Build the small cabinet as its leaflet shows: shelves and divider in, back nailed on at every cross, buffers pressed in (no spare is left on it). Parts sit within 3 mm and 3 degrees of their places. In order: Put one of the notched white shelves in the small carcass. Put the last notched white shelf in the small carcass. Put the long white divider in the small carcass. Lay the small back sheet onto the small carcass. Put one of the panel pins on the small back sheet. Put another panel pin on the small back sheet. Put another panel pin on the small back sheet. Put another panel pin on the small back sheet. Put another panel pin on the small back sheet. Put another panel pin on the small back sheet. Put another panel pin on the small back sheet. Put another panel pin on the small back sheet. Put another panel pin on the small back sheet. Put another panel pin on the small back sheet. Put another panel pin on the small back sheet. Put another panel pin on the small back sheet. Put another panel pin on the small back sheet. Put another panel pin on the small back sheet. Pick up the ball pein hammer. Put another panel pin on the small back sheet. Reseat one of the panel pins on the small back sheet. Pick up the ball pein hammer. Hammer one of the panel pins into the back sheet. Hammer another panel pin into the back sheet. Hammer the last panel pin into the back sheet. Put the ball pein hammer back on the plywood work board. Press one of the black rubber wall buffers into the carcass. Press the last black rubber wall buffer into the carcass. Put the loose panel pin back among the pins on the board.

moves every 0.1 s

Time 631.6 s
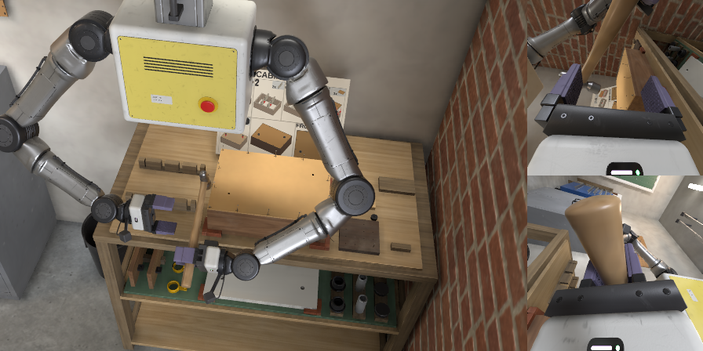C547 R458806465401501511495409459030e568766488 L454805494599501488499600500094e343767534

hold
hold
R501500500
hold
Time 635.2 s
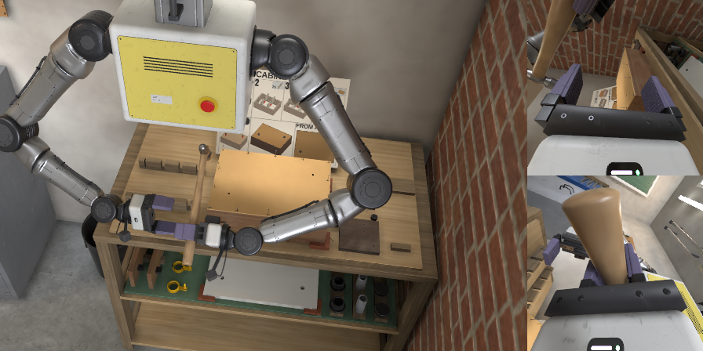C547 R459788470401501511493417445030e577758487 L454805494599501488499600500094e343767534

R501585491450500506500
R500591491447499506500
R501552493473498502500
R503481496515499496500
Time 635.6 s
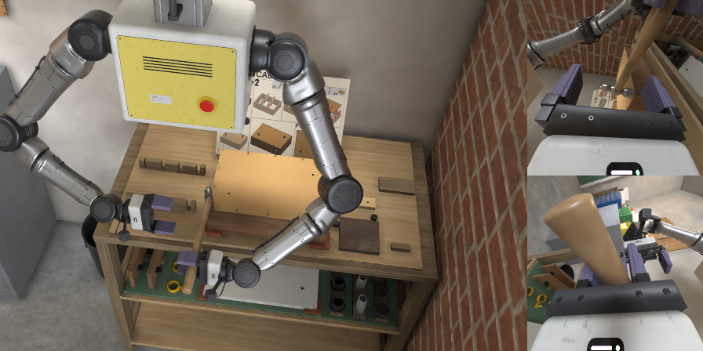C547 R459817467401499512501400501035e563775498 L453804494599501488499600500094e343767534

R504447499538499494500
R503468500539499495500
R497498503529500497500
R496506503514500499500
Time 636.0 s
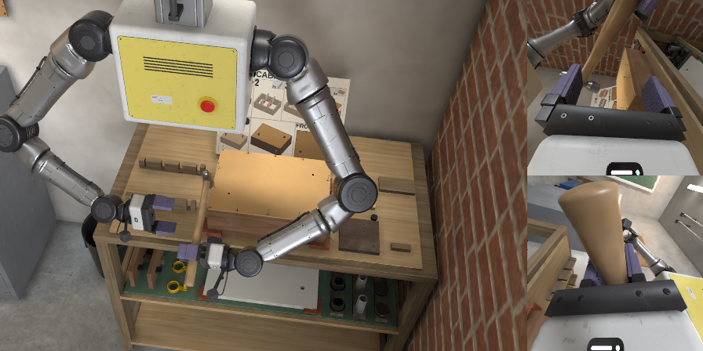C547 R459807468401500511495411456030e570767492 L454805494599501488499600500094e343767534

hold
hold
hold
R499500500
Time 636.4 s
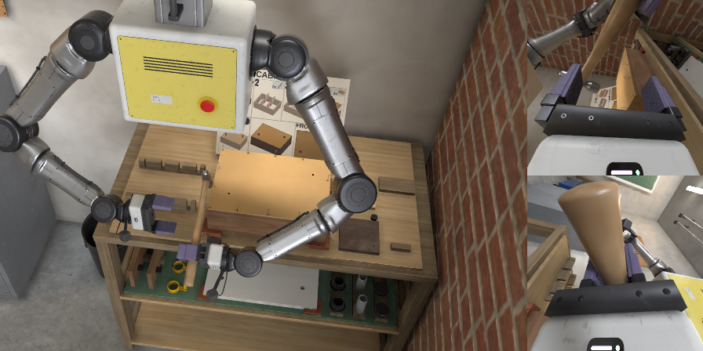C547 R460807468401500511495410456030e570767492 L454805494599501488499600500094e343767534

hold
hold
hold
R502470509513500498500
R503445517521500498500
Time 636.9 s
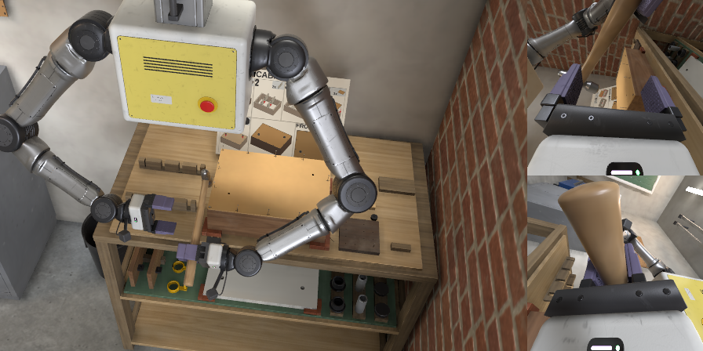C547 R459806468401501511495411456030e572766491 L454805494599501488499600500094e343767534

R504452515518501498500
R502485506504501500500
R499523497480501503500
R498550493459500505500
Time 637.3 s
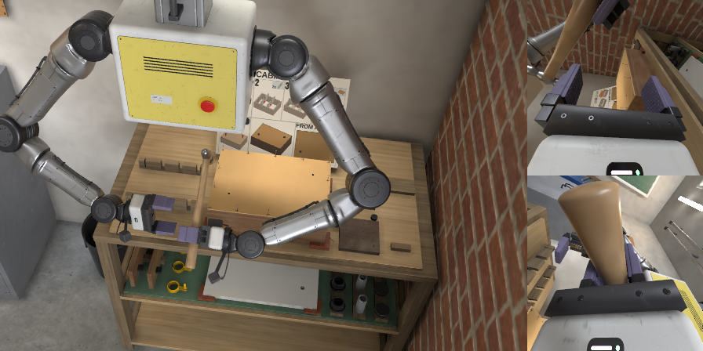C547 R460795472401500511494413450030e576762491 L454805494599501488499600500094e343767534

R499567491446499505500
R500562491452499504500
R501515493492499500500
R505469496529499496500
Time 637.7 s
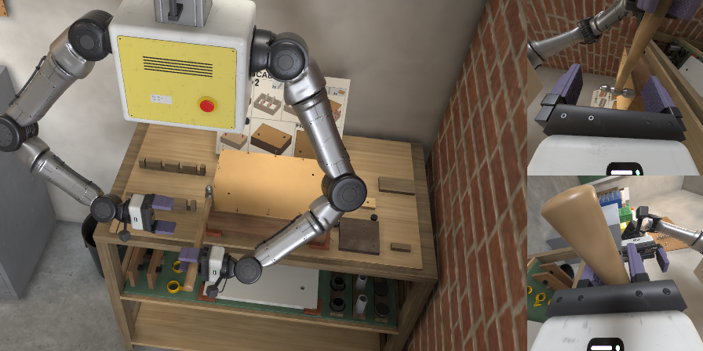C547 R460815469401499512500400499033e566773498 L453805494599501488499600500094e343767534

R522468497544499494500
R538493498545500495500
R548514497542500495500
R546516496538500496500
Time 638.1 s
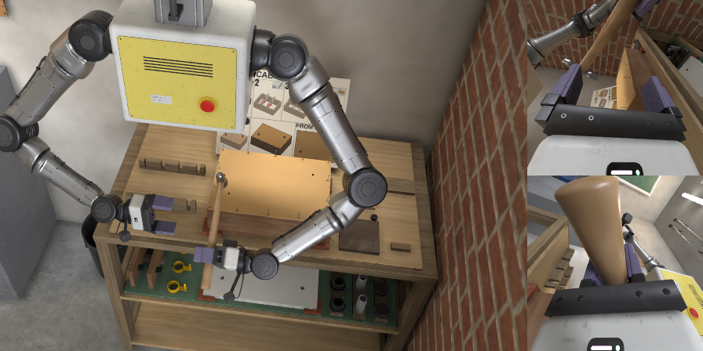C547 R473809467401501511493418443030e577763494 L454805494599501488499600500094e343767534

R531510496525500497500
hold
R500500500
hold
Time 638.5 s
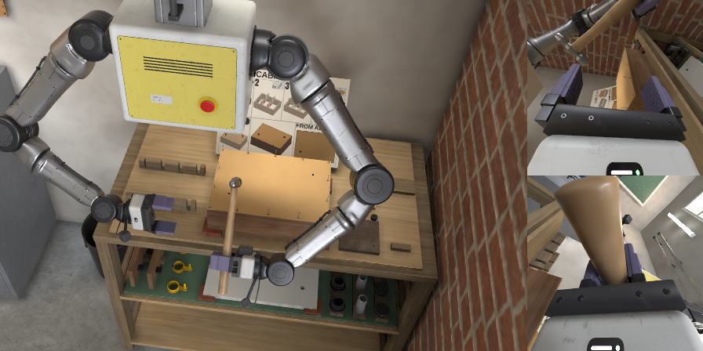C547 R480812466401501512491432428030e580760493 L454805494599501488499600500094e343767534

R500500500498500500500
R500499501478500502500e500507511
R499499503455500505500
R498500504443500506500
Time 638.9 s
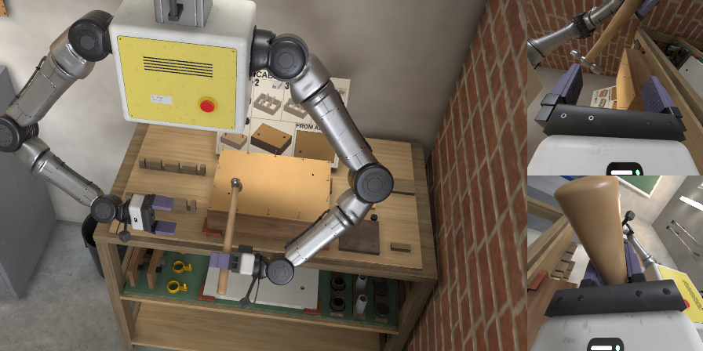C547 R480812467401501512494411455030e580763497 L454804494599501488499600500094e343767534

R499500501450500506500
R500499499492500501500
R501497499531500496500
R501475499551499494500
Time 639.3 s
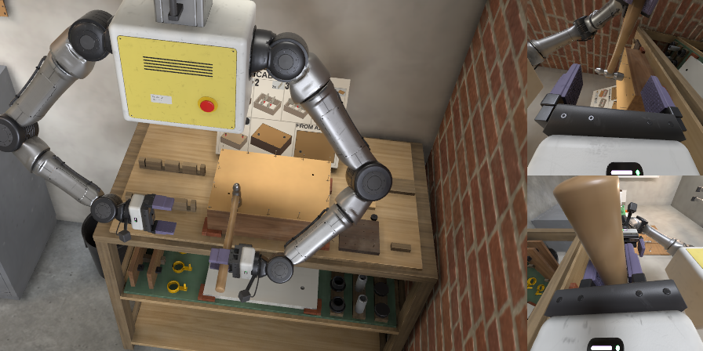C547 R480812467401501511496404473030e580763499 L454805494599501488499600500094e343767534

R500452500552499495500
R502460501533500497500
R501484501513501499500
R499498501502501500500
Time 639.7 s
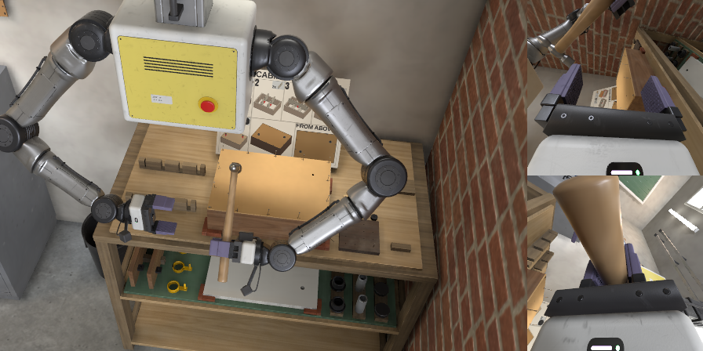C547 R481798467401501511492428431030e586754494 L454805494599501488499600500094e343767534

R499500500
R501502500498500500500
R502517500480500502500
R502533500460500504500
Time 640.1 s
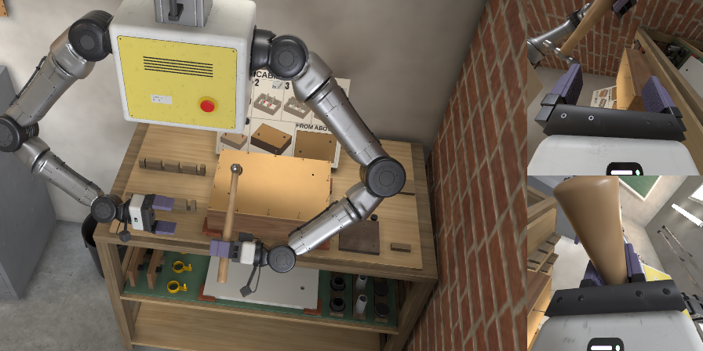C547 R481801467401500512493419441030e585756495 L454804494599501488499600500094e343767534

R500544501447499505500
R500540501452499505500
R500509500492499501500
R501472499531500496500
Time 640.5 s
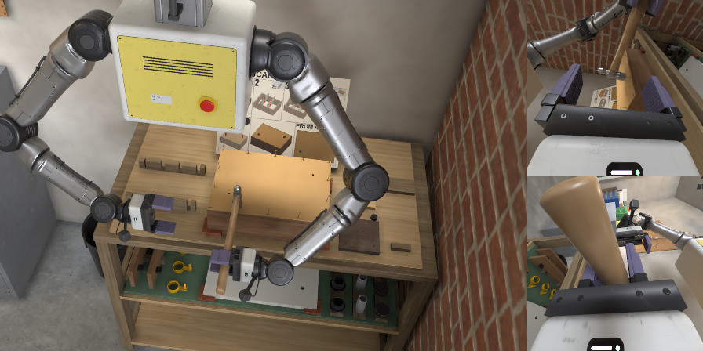C547 R480814468401499511499401489031e579765500 L453804494599501488499600500094e343767534

R502432499551500494500
R502412499552500494500
R502435499534500496500
R501473501
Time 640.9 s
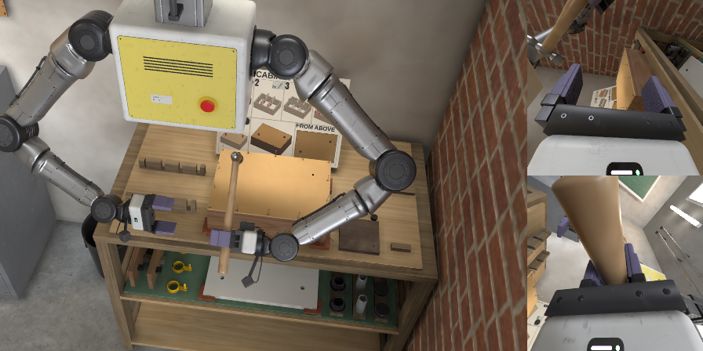C547 R481786467401501511492427433030e591747493 L454804494599501488499600500094e343767534

hold
hold
R498533500481500502500e487526510
R496568501459500504500
